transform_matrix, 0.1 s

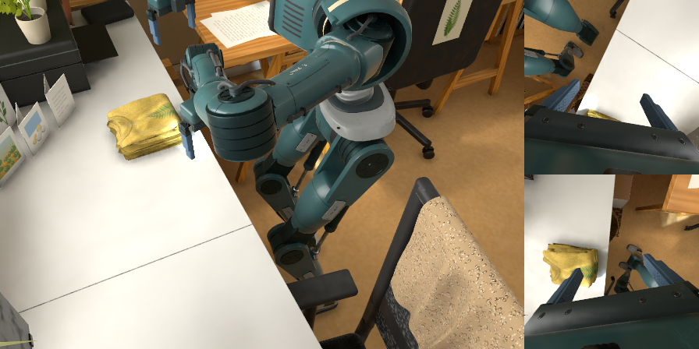R 371 -281 227, 0 0 -100, -83 -56 0, 108. L 316 140 206, -1 0 -100, 86 50 -1, 109. Base. Camera 350 887 931, -13 -65 -75, -98 18 1
right matrix: 0.562 -0.827 0.001 0.371 -0.827 -0.562 -0.004 -0.281 0.004 0.002 -1.000 0.227; gripper: 0.108
left matrix: -0.504 0.864 -0.009 0.316 0.864 0.504 -0.002 0.140 0.003 -0.008 -1.000 0.206; gripper: 0.109
base: 0.000 0.000 0.000

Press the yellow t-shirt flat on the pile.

done
